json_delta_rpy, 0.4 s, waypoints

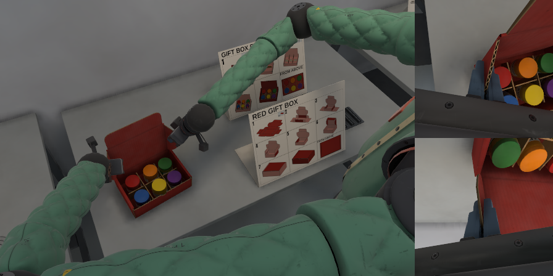R 722 60 153, 54 9 -84, -13 99 3, 3. L 800 280 153, 36 -40 -84, -70 -71 3, 3. Base. Camera 227 562 1076, 34 -50 -80, -80 -60 4

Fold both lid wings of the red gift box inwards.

{"right": {"position": {"x": 0.1, "y": 2.9, "z": -0.7}, "rotation": {"roll": -0.2, "pitch": 0.5, "yaw": -5.5}, "grip": 0.00}, "left": {"position": {"x": -2.4, "y": -1.4, "z": 0.2}, "rotation": {"roll": 0.3, "pitch": 0.4, "yaw": 5.7}, "grip": 0.00}}
